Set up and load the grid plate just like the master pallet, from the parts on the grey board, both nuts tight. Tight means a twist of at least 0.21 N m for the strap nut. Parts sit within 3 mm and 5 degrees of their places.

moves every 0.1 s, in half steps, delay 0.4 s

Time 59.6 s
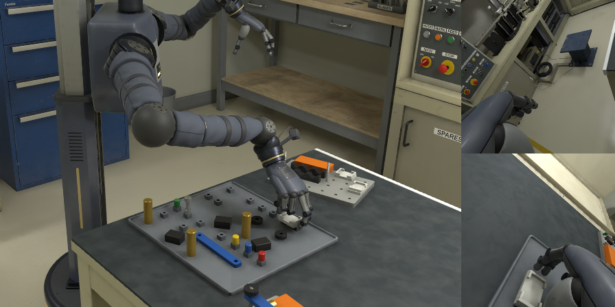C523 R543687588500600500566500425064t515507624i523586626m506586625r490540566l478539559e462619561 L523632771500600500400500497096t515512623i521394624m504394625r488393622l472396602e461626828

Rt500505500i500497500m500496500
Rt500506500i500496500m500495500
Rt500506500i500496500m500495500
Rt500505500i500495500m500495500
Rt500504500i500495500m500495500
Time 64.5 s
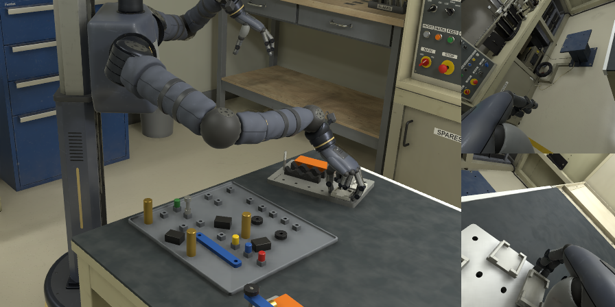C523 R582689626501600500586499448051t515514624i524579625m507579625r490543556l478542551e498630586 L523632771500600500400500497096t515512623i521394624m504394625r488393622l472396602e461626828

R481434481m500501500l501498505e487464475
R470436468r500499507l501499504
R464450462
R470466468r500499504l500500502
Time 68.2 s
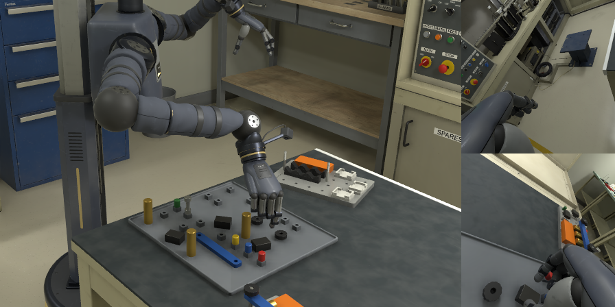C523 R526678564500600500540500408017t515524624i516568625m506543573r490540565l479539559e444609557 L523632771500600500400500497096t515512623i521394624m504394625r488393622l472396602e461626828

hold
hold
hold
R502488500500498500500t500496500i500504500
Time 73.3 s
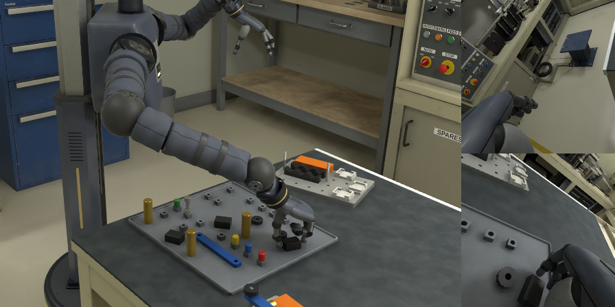C523 R542689563500600500592500539031t515515624i515579625m506543574r490540566l479539559e448612557 L523632771500600500400500497096t515512623i521394624m504394625r488393622l472396602e461626828

Ri500495500
Rt501508499i501492499r500500499
Rt501517497i502485496m500500497r500500497l501500497
Rt502524494i503479493
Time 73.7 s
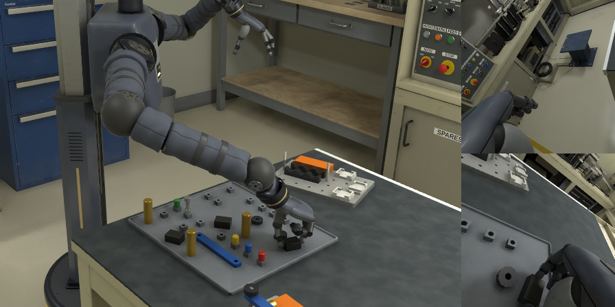C523 R542689563500600500592500539023t515519624i515573626m506543574r490540566l479539559e448612557 L523632771500600500400500497096t515512623i521394624m504394625r488393622l472396602e461626828

Rm500500497r500500497
R500492500t502524494i503478493m500500497r500500497l501500498
R500478502m500500497l501500498
R507464512500498500500m500500497r500500497l500500498
R520454529500496498500m500500497l500500498
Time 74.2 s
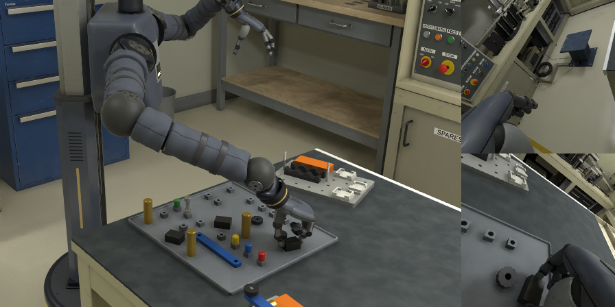C523 R542689563500600500592500539021t515521624i515570625m507543571r490540563l479539557e448612557 L523632771500600500400500497096t515512623i521394624m504394625r488393622l472396602e461626828

R539454552500492498500m500500497r500501497l500500498
R554468575500488498500
R565482588498484494500m500501498r500501498l500501498e561516509
R568488594498478492500
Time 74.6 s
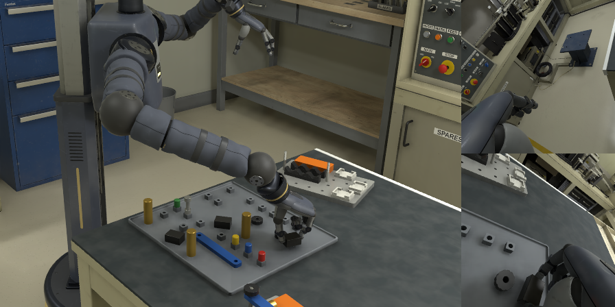C523 R542685564500600500592500540021t515521624i515570625m507543568r490540560l479539555e447611557 L523632771500600500400500497096t515512623i521394624m504394625r488393622l472396602e461626828

R568488594498474492500
R566492594497470490500m500501499r499501499l500501499
R568492594497466488500
R568492594497466490500
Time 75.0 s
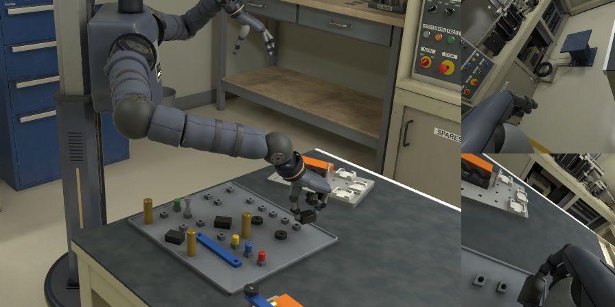C523 R553678579503600499588498548021t515521624i515570625m507544565r490541558l479540552e455613558 L523632771500600500400500497096t515512623i521394624m504394625r488393622l472396602e461626828

R568490594497470490500r500502499l500501500e581514543
R565490592497472490500e581512549
R563492591498476492500e573514554
R563496589500484494500e569510558
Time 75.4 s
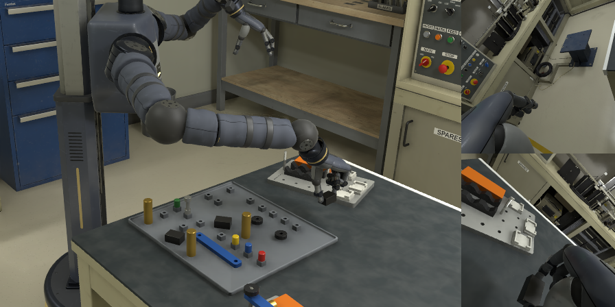C523 R569676601510599499574493567022t515521624i515570625m507545563r490542556l478541551e472618564 L523632771500600500400500497096t515512623i521394624m504394625r488393622l472396602e461626828

R557502577500488494500
R544514562500492496500
R528524538500496498500
R511526517
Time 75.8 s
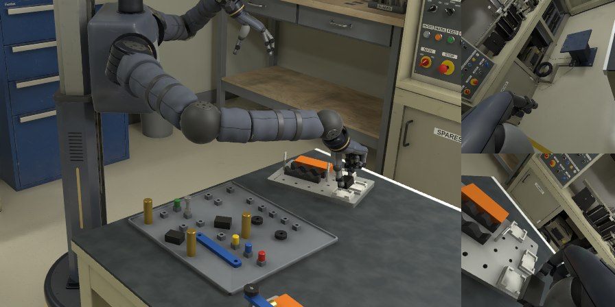C523 R583675622516599500557491582022t515521624i515570625m507545563r490543556l478542551e490622576 L523632771500600500400500497096t515512623i521394624m504394625r488393622l472396602e461626828

R502520504
R500508500
hold
hold
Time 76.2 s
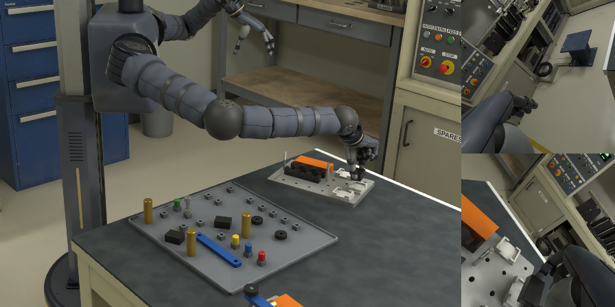C523 R593678636518598501551490585022t515521624i515570625m507545563r490543556l478542551e501625587 L523632771500600500400500497096t515512623i521394624m504394625r488393622l472396602e461626828

hold
R500500500
R500506500
R500508502500498500500
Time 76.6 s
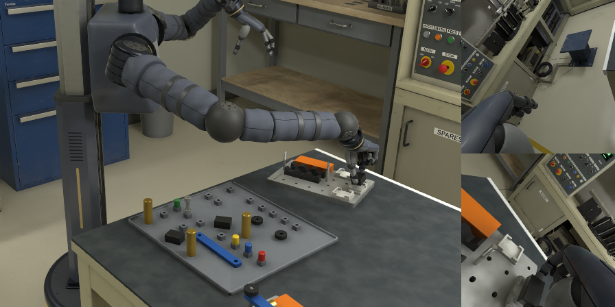C523 R594681636519598501551489585022t515521624i515570625m507545563r490543556l478542551e501626588 L523632771500600500400500497096t515512623i521394624m504394625r488393622l472396602e461626828

R500508502
R498506500
R494502496
R496500496500500504500
R502502500499500514500
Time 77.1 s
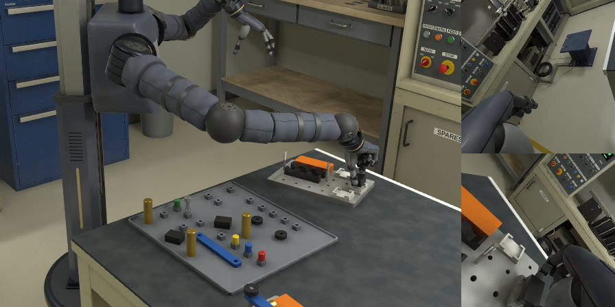C523 R594682636519598501551489585022t515521624i515570625m507545563r490543556l478542551e501627588 L523632771500600500400500497096t515512623i521394624m504394625r488393622l472396602e461626828

R508504502499500522500
R508504502499500526500
R506502500499500520500
R504502500
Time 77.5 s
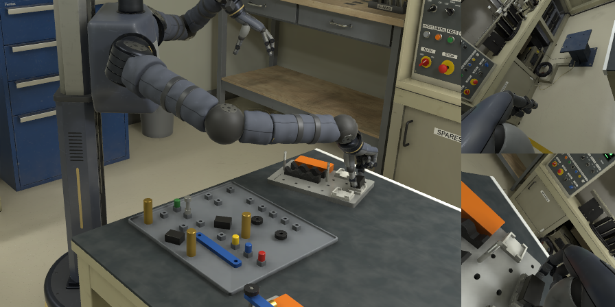C523 R593683636518598501551490586021t515521624i515570625m507545563r490543556l478542551e501628589 L523632771500600500400500497096t515512623i521394624m504394625r488393622l472396602e461626828

R502504500
hold
hold
hold
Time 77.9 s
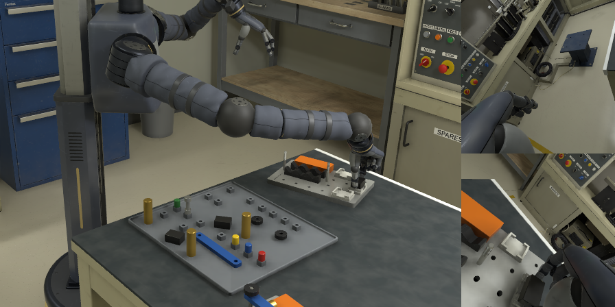C523 R594684636501600501552499586022t515521624i515570625m507545563r490543556l478542551e508626598 L523632771500600500400500497096t515512623i521394624m504394625r488393622l472396602e461626828

Rt501513497i502488497
R500496500t500501500i500499500
Rt500499500i500501500
R498494500t500498500i500502500
R498484500t500497500i500503500
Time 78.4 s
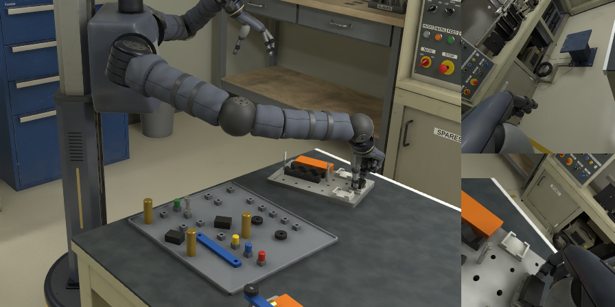C523 R595685636500600500552500586022t515521624i515570625m507545563r490543556l478542551e508627599 L523632771500600500400500497096t515512623i521394624m504394625r488393622l472396602e461626828

R496474498500500502500t500496500i500505500m500499502r500499502l500499501
R477464487t500497500m500499506r500498504l501498503
R452460475500498500500t500499500r500496505l501498506e462476436
R426472460500496500500i500501500m500500506r500499506l501499503e439480417
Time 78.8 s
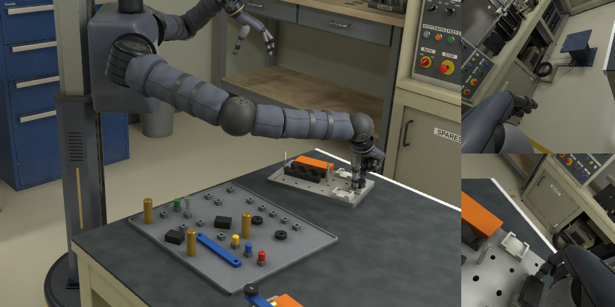C523 R595684636500600500552500586025t515519624i515572625m507545563r490543556l478542551e508626598 L523632771500600500400500497096t515512623i521394624m504394625r488393622l472396602e461626828

R405486449502494500500m500500505r500500504l500500502e423490412
R395496444502490500500m500500504r500501503l500500502e413492417
R393500444500488502500r500500502
R393502444500486502500m500500501r500500502
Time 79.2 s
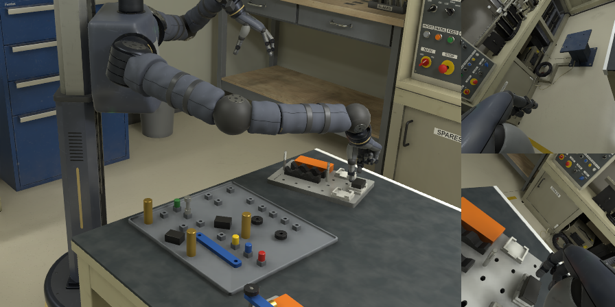C523 R587676632500600500551500586030t515515624i515577625m507544569r490540560l478540555e500622586 L523632771500600500400500497096t515512623i521394624m504394625r488393622l472396602e461626828

R393500444500484502500l500500502
R395500444500482502500
R395500444500480502500l501500501
R393500444500482502500r500499501
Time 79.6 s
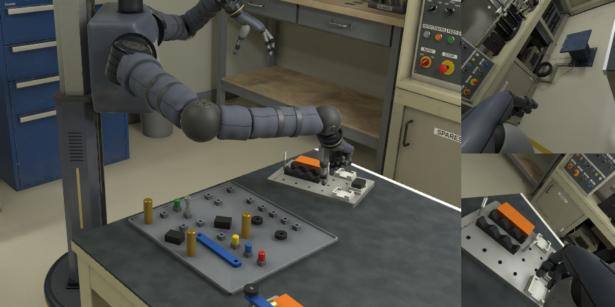C523 R567675621501600500546500589030t515516624i515577625m507544573r490541564l478540557e485620572 L523632771500600500400500497096t515512623i521394624m504394625r488393622l472396602e461626828

R393502444500482502500
R395500444502484500500
R395500444502488500500
R397502446500490502500
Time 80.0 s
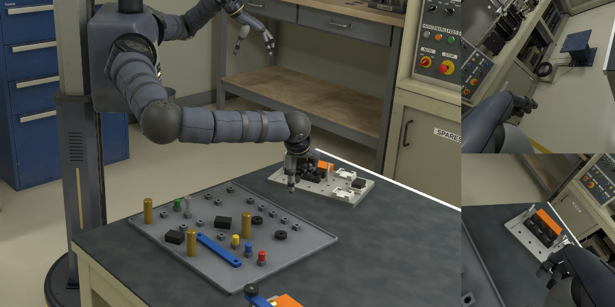C523 R544675609501600500533500594030t515516624i515577625m507544574r490541565l478540559e465617561 L523632771500600500400500497096t515512623i521394624m504394625r488393622l472396602e461626828

R405506449500492502500e418466501
R421518458500494502500
R442526469500496502500
R467530482
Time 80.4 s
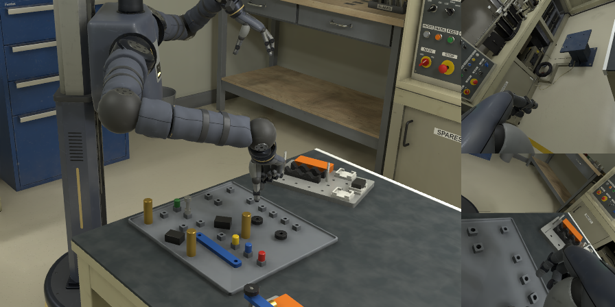C523 R518675595501600500522500598030t515516624i515577625m507544574r490540566l479540559e439606556 L523632771500600500400500497096t515512623i521394624m504394625r488393622l472396602e461626828

R488528493
R498518498
hold
hold
